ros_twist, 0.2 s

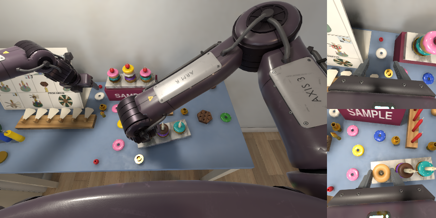R 384 69 95, 41 9 -91, 21 -98 0, 50. L 602 345 123, 43 0 -90, 2 -100 1, 70. Base. Head -2 56. Camera 127 0 632, 55 -2 -83, -4 -100 0

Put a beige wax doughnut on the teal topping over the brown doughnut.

right_twist: {linear: {x: 0.001, y: 0.000, z: -0.026}, angular: {x: 0.00, y: 0.00, z: 0.00}}
right_gripper: {position: 0.046}
left_twist: {linear: {x: 0.000, y: 0.000, z: 0.000}, angular: {x: 0.00, y: 0.00, z: 0.00}}
left_gripper: {position: 0.070}
cmd_vel: {linear: {x: 0.000, y: 0.000}, angular: {z: 0.00}}
head: {pan: 0.00, tilt: 0.00}
